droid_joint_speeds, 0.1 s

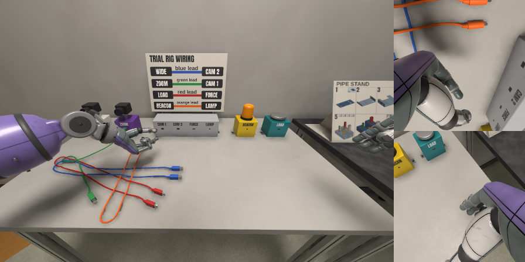R joints 124 89 -54 113 -77 98 -90, 418 -344 242, 5 66 -75, 61 -62 -50, 96, tips 15 -12 123, 21 106 124, 4 106 125, -13 107 122. L joints 116 63 -85 100 106 -42 156, 624 168 112, 61 -79 -5, 5 -3 100, 10, tips 15 -29 124, 15 -65 125, 6 -44 74, -10 -41 66. Torso joints 328. Base. Camera 203 1 391, 85 1 -52, 1 -100 0

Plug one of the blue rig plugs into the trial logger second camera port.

[0.00, 0.01, 0.00, 0.00, 0.00, 0.00, 0.00, 0.00, 0.000, 0.000, 0.000, 0.000, 0.000, 0.000, 0.000, 0.000, 0.000, 0.000, 0.000, 0.000, 0.09, -0.07, 0.01, -0.09, 0.01, -0.39, -0.35, 0.89, 0.000, 0.000, 0.000, 0.000, 0.000, 0.000, 0.000, 0.000, 0.000, 0.000, 0.000, 0.000, 0.000, 0.000, 0.000, 0.00]
